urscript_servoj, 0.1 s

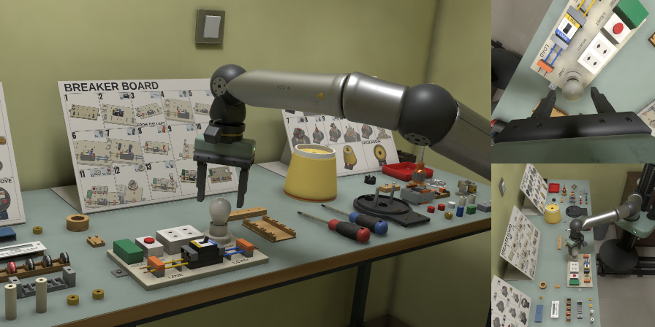R joints -23 63 -66 60 -125 -85 67, 701 -47 100, 1 1 -100, 99 -12 1, 68. Torso joints 416. Camera 601 1122 500, 5 -96 -27, -99 -7 9
servoj([-0.4010, 1.0909, -1.1564, 1.0423, -2.1814, -1.4905, 1.1779])
rq_move(97)
set_torso([0.416])

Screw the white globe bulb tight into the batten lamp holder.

servoj([-0.3931, 1.0707, -1.1654, 1.0122, -2.1940, -1.5266, 1.1910])
